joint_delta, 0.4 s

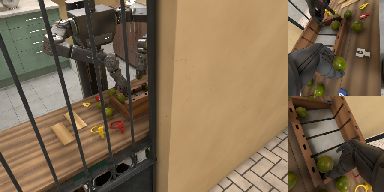R joints 98 34 -112 93 84 -53 34, 545 -103 100, -25 -13 -96, 83 48 -28, 46, tips 13 0 105, 12 79 105, 5 36 62, -8 33 55, -18 33 50. L joints 96 46 -115 120 69 -44 38, 439 93 85, -16 5 -99, -69 70 15, 26, tips 13 -13 104, 13 -65 105, 5 -38 53, -8 -34 48, -18 -35 43. Torso joints 684. Base. Camera 1519 -639 841, -67 47 -57, 59 80 -3

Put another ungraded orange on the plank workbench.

R497492480498490512511501t500500500i500500500m500500500r500500499l500500499 L405521500525322467730485t501488498i501513498m500500500r500499499l500500500 T501 B500500500
